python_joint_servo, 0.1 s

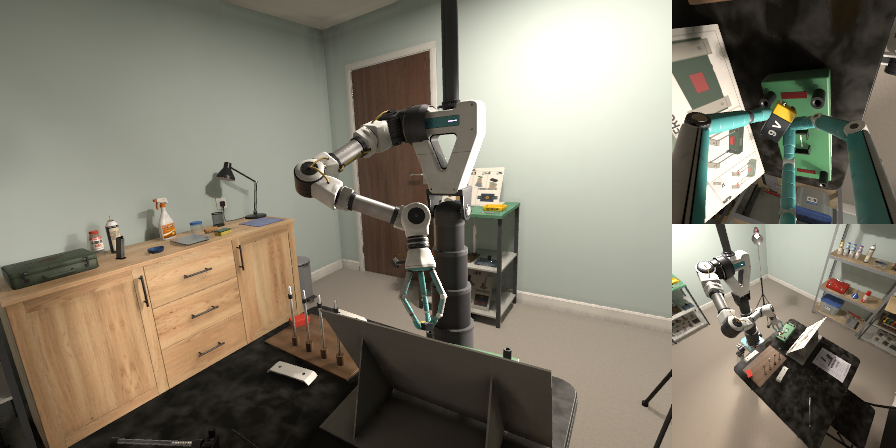R joints 70 21 -123 122 27 -66 -25, 391 89 826, 29 23 -93, -83 54 -13, 17, tips 0 -23 199, 4 10 196, -5 10 196. Torso joints 470. Camera 1170 476 1307, -74 -64 -22, -64 76 -8
arm.servo_j([1.228, 0.366, -2.151, 2.128, 0.469, -1.149, -0.442])
arm.gripper.move(0.017)
arm.move_thumb(0.000, -0.023, 0.199)
arm.move_index(0.004, 0.010, 0.196)
arm.move_middle(-0.005, 0.010, 0.196)
torso.move(0.470)

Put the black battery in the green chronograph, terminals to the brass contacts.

arm.servo_j([1.305, 0.256, -2.172, 2.073, 0.654, -1.114, -0.633])
arm.gripper.move(0.014)
arm.move_thumb(0.000, 0.007, 0.189)
arm.move_index(-0.015, -0.009, 0.185)
arm.move_middle(0.014, -0.008, 0.185)
